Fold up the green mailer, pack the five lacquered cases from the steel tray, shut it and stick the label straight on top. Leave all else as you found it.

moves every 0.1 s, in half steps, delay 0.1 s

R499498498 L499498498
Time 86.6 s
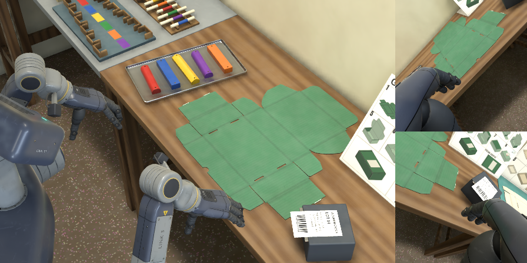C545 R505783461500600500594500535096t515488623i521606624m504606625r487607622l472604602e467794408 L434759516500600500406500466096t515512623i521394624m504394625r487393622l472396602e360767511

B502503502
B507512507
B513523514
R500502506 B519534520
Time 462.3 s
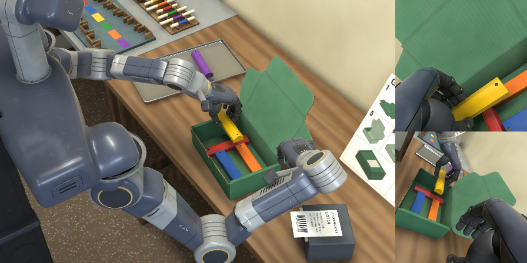C545 R550769488495597525481474595039t515520624i521574625m504574626r487575622l473577610e505775442 L517789550505600502409505460025t515472624i521432625m504432625r487431622l473434609e426760583

L530506452501502498500
L523506463501502498500
L518504474501502498500
L508502488
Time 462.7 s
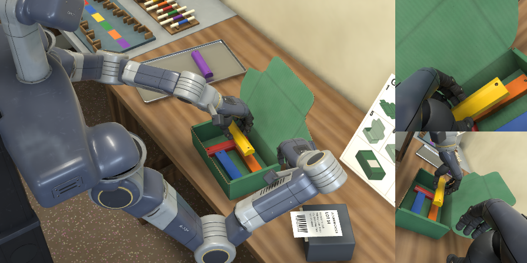C545 R550769488495597525481474595039t515520624i521574625m504574626r487575622l473577610e505775442 L523791541505600503408506461025t515472624i521432625m504432625r487431622l473434609e436760578

hold
hold
L496498499
hold
L498504499
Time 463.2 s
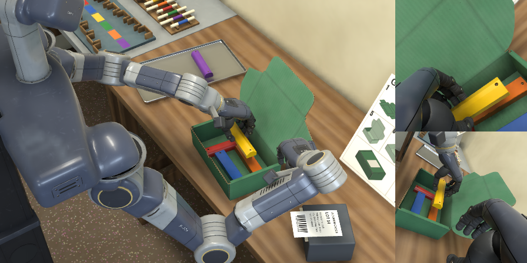C545 R550769488495597525481474595039t515520624i521574625m504574626r487575622l473577610e505775442 L524791540506600503408506461025t515472624i521432625m504432625r487431622l473434609e437760577

L499510502
L501516504
L501522504
L501526504
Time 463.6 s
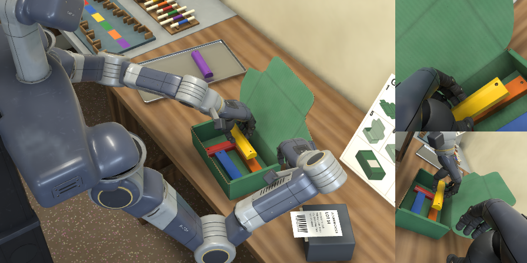C545 R550769488495597525481474595039t515520624i521574625m504574626r487575622l473577610e505775442 L525792540506600503408506461025t515472624i521432625m504432625r487431622l473434609e437761576

L501528504
L501528504e494506498
L499530502e494504498
L499526502
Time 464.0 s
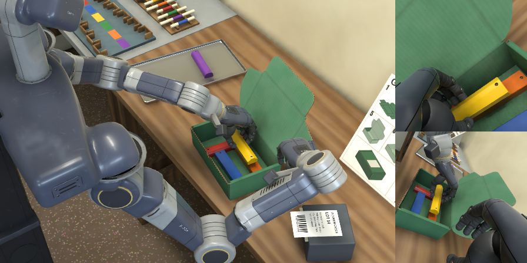C545 R550769488495597525481474595039t515520624i521574625m504574626r487575622l473577610e505775442 L526799541505600503408506461025t515472624i521432625m504432625r487431622l473434609e435763576

L498522501
L498518501
L498512501
L498506499
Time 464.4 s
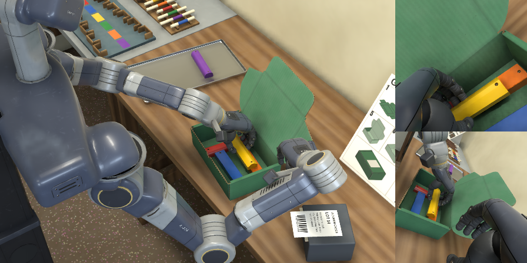C545 R550769488495597525481474595039t515520624i521574625m504574626r487575622l473577610e505775442 L526805541505600503408506461025t515472624i521432625m504432625r487431622l473434609e433764575

L498504499t500485496i500509498m500506498
Lt500495499i500503499m500502499
Lt500501500i500499500m500499500r500499500l500499500
Lt500502500i500498500m500498500r500498500l500498500
